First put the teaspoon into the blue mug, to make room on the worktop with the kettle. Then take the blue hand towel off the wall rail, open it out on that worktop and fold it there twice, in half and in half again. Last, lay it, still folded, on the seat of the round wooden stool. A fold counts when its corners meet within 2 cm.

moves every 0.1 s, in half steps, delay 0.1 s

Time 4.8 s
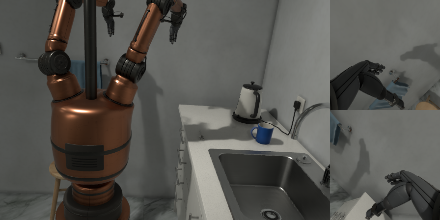C521 R515559685500600500497500600081t513490603i518589604m503590605r489590602e496504588 L422559717500600501504501400081t513510603i518411604m503411605r489410602e387511623

hold
Rm500499500
Ri498500500m500484499r500491501
Ri496500500m500463488r500464495
Ri496500500m501453468r502447473
Ri497500500m502465463r502457456
Rm501485473r502481464
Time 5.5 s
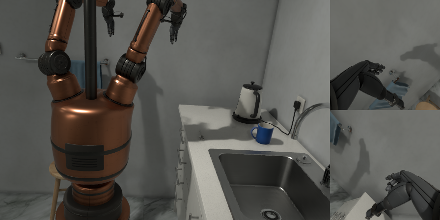C521 R515559685500600500497500600064t513490603i514589604m504544584r490543587e496504588 L422559717500600501504501400081t513510603i518411604m503411605r489410602e387511623

Rr501496482
Rm500499495r500499494
Rt500501500i500499500m500500496r500500495
R521520501500508500500t500508501i500491500
R554554504500520500500t500512496i500486493r500501498
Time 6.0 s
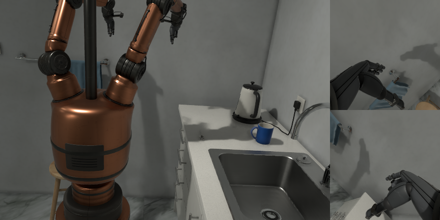C521 R516560685500600500497500600059t513490603i513587604m505537563r491533557e496504588 L422559717500600501504501400081t513510603i518411604m503411605r489410602e387511623

R574578507500530500500t500514490i500485487
R579582504500532500500t500512487i500489488
R579580498500532500500t500510490i500490493
R579578494500532500500t501511495i501490498 L499498497
R578578489501534498500t501511498i501495500
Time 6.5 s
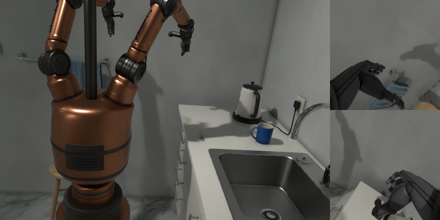C521 R536581685499600500525500597028t513510592i513565591m505537562r491534556e499507596 L422559718500600501504501400081t513510603i518411604m503411605r489410602e387511623

R576578482501534498500t500505499i500495500
R575580473500534500500i500497500
R571578468500536500500
R565578459501536498500t500501500
R558578450501536498500t500499500
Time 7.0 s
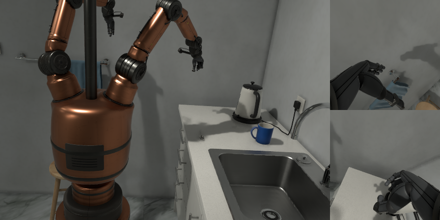C521 R557602679499600500555500583018t513517590i514559591m505537562r491534556e506512607 L422559717500600501504501400081t513510603i518411604m503411605r489410602e387511623

R552578442500538500500t501504499i501495498m500500499r500500499
R545578437500538500500t501501500i500499500m501500500r501500500
R536576432501536498500t501505499i501496499m500500499r500500499
R526574426501536498500t500500501i499503501m500500501r500500501
R518574419500536500500
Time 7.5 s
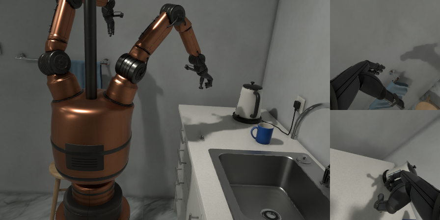C521 R569624662500600500581500559013t514521590i515556591m505537561r492534555e511519615 L422559717500600501504501400081t513510603i518411604m503411605r489410602e387511623

R510574417500536500500
R502574416500536500500i500501500
R491572416500534500500
R484570414498534499500
R479568414498534499500
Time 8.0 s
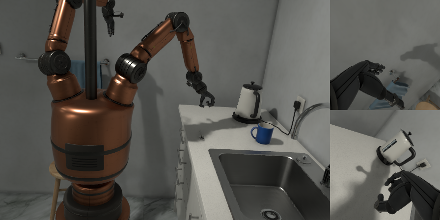C521 R570644639500600501596500529015t514520591i514559591m505537562r492534556e517527621 L422559717500600501504501400081t513510603i518411604m503411605r489410602e387511623

R475568413500536500500
R471568414500534500500
R478550437499524502500
R488520473
R497502497500502500500
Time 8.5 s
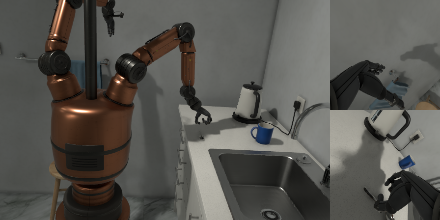C521 R565660619500600500600500502015t514520591i514559591m505537562r492534556e525540624 L422559717500600501504501400081t513510603i518411604m503411605r489410602e387511623

hold
R500500500t500501500i500499500
R497512497500502500500t500503499i500498499r500500499
R494530494500504500500t501510497i502491497m500500498r500500498
R492540493500504500500t500504499i500496499m500500499r500500499
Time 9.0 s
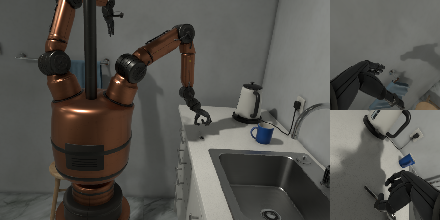C521 R564662619500600500600500500013t514522590i514558591m505537562r492534556e526541625 L422559717500600501504501400081t513510603i518411604m503411605r489410602e387511623

R493540495500504500500t501510497i501491497m500500498r500500498
R497534497t500499501i500499501m500500501r500500501
R499530497t500496501i499504502
R498522499
Rm500500501
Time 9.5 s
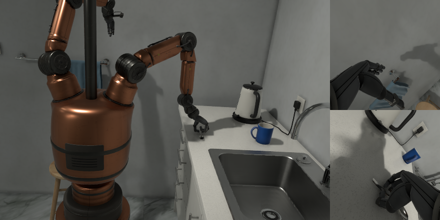C521 R563672618500600500600500498008t515525590i515554590m505537562r492534555e529552628 L422559717500600501504501400081t513510603i518411604m503411605r489410602e387511623

Rt500498501
hold
Rt500499501i500501502
Rt500504501i500497502
R500500500
Ri500496501
R498502499t500503500i501495500
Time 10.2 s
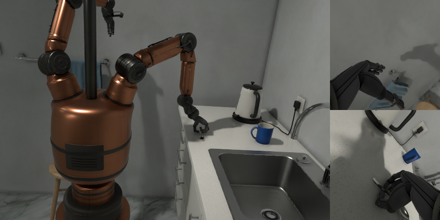C521 R563672618500600500600500498005t515527591i515552591m505537562r492534555e529552628 L422559717500600501504501400081t513510603i518411604m503411605r489410602e387511623

hold
Rt500497500i500495501
Ri500496501
Ri500496500
Rt500501500i500499500
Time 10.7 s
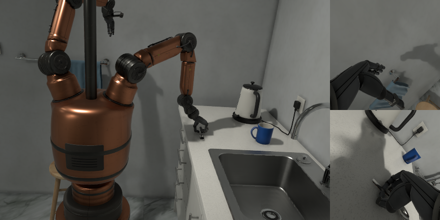C521 R563672618500600500600500498002t515526591i516546592m505537562r492534555e529552628 L422559717500600501504501400081t513510603i518411604m503411605r489410602e387511623

Rt501506498i501497498m500500499r500500499
Rt501510496i501494496m500500497r500500497
Rt501510495i502492495
Rt501508496m500500497
Rt500507498i501493497m500500497r500500498
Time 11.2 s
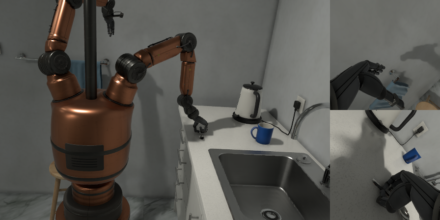C521 R563672618500600500600500498000t515529589i516544590m505537560r492534553e529552628 L422559717500600501504501400081t513510603i518411604m503411605r489410602e387511623

Rt500504499i500496499r500500498
Rt500502500i500498500m500500497r500500498
hold
Rm500501500r500501500
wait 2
R499498497
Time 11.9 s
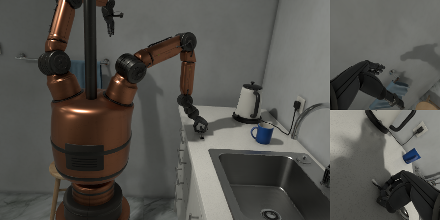C521 R563672618500600500600500498000t515529590i516544590m505537556r492535551e529551628 L422559717500600501504501400081t513510603i518411604m503411605r489410602e387511623

R501490498m500499501
R507474498503502499500t500503499i500496499
R515458499508504496500i501496498
R525448496512508496500t500503499
R532440492515510495500
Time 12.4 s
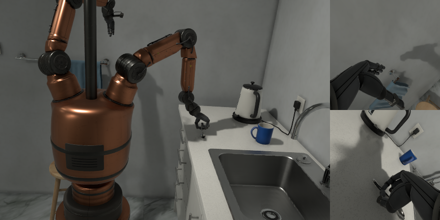C521 R565665618502600504600499496000t515530590i516544592m505536557r492535551e529547626 L422559717500600501504501400081t513510603i518411604m503411605r489410602e387511623

R543432492520510492500
R554426491525512490500
R560426491527514490500
R565430491529516491500
R569436490529516489500
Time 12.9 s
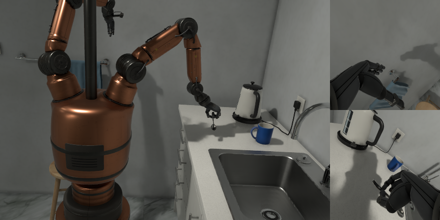C521 R579646616511596524598493483000t514530590i516544592m505536557r492535551e527533611 L422559717500600501504501400081t513510603i518411604m503411605r489410602e387511623

R574442490530516487500
R575446490530516487500
R575446490529518489500
R575446490529518489500
R574448490530516487500
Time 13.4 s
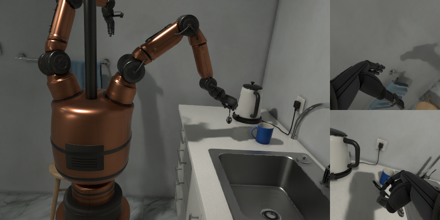C521 R600630615526584547593491465000t514530590i516544592m505536557r492535551e528529600 L422559717500600501504501400081t513510603i518411604m503411605r489410602e387511623

R576452489530516487500
R580458490529516489500
R584468491529516489500
R586480490527516488500
R591490489527516488500
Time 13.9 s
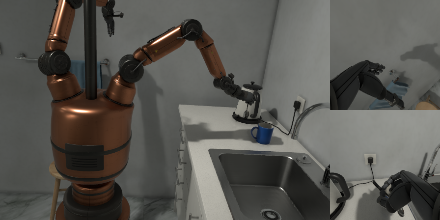C521 R623619613543565563586493449000t514530590i516544592m505536557r492535551e532533594 L422559717500600501504501400081t513510603i518411604m503411605r489410602e387511623

R594500491527514490500
R597508489525514490500
R597512489525516490500
R572508494518512491500
R531504496508506496500
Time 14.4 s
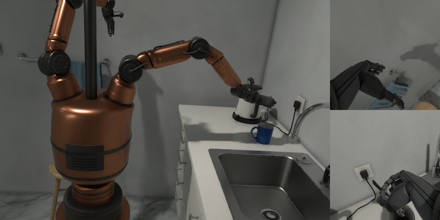C521 R651619611557543570577500437000t514529590i516544592m505536557r492535551e544555590 L422559717500600501504501400081t513510603i518411604m503411605r489410602e387511623

hold
hold
hold
hold
R498522495
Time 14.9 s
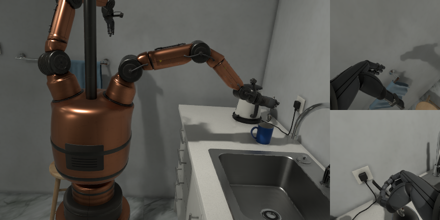C521 R651619611558543570577500436000t514529590i516544592m505536557r492535551e544556590 L422559717500600501504501400081t513510603i518411604m503411605r489410602e387511623

R495544490
R497554490
R498556495t502503499i501495497
R499554497
R499550497
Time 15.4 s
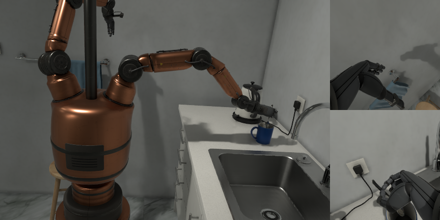C521 R651633609558543570577500436000t515529590i517543591m505536557r492535551e547566590 L422559717500600501504501400081t513510603i518411604m503411605r489410602e387511623

R499546497
R498540499
R500534500
R500528500t501503499i500497497
R498516499t500501500i500499499
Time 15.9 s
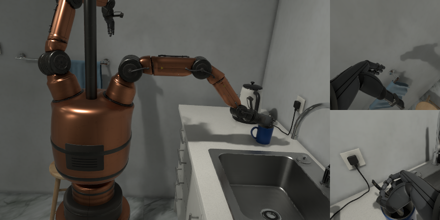C521 R651643609558543570577500436000t515529590i517543591m505536557r492535551e548574590 L422559717500600501504501400081t513510603i518411604m503411605r489410602e387511623

Rt500499500i500501500
R500498500t500496500i500503500
Rt500494501i500505500
Rt499488499i499517500m500500502r500499502
Rt499492500i498515501m500500504r500499503
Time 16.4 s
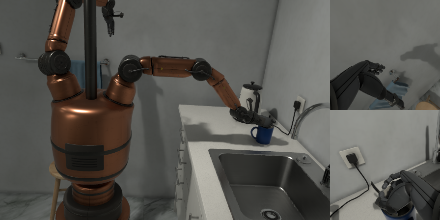C521 R651645609558543570577500436005t515524591i517548591m505536557r492535551e548576590 L422559717500600501504501400081t513510603i518411604m503411605r489410602e387511623

Ri498510500r500499503
Ri498503500m500500503r500500503
hold
Ri499500500
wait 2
R489470488
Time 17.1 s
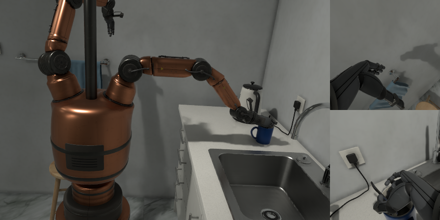C521 R651645609558543570577500436018t514518591i514560592m505536562r492534555e548576590 L422559717500600501504501400081t513510603i518411604m503411605r489410602e387511623

R480442478
R471432479
R462438489
R452442498
R443446505
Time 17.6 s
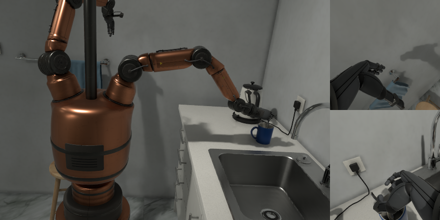C521 R643630605558543569577500436018t514518591i514560592m505536562r492534555e544555588 L422559717500600501504501400081t513510603i518411604m503411605r489410602e387511623

R429450515
R425456520
R452474515
R485492507
hold
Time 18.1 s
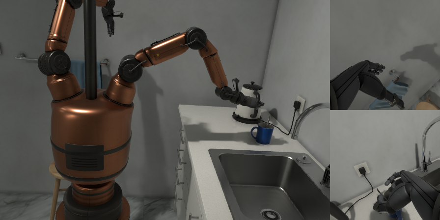C521 R628619608558543569577500436018t514518591i514560592m505536562r492534555e538541590 L422559717500600501504501400081t513510603i518411604m503411605r489410602e387511623

hold
hold
R498498499
R498498499
R498498499
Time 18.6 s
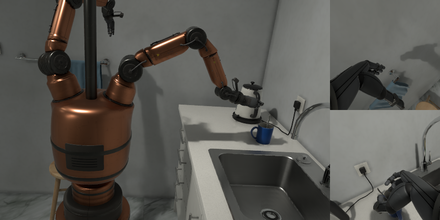C521 R628620608558543569577500436018t514518591i514560592m505536562r492534555e537540590 L422559717500600501504501400081t513510603i518411604m503411605r489410602e387511623

hold
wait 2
Rt500500501i499501502m500500501
Rt500496507i499507508m499501510r500499504
Rt500486513i501518513m499510528r499501521
Rt499476511i503522510m498535539r498523542
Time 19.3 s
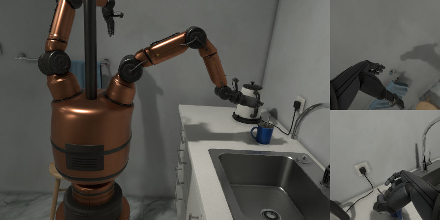C521 R627619608558543569577500436020t514517593i513563595m505536565r492534556e537540590 L422559717500600501504501400081t513510603i518411604m503411605r489410602e387511623

Rt499477505i504518504m499546531r498546542
Ri502507500m499538514r499553523
Ri502504499m500521501r500532505
Rm500511499r500515498
Rr500507499
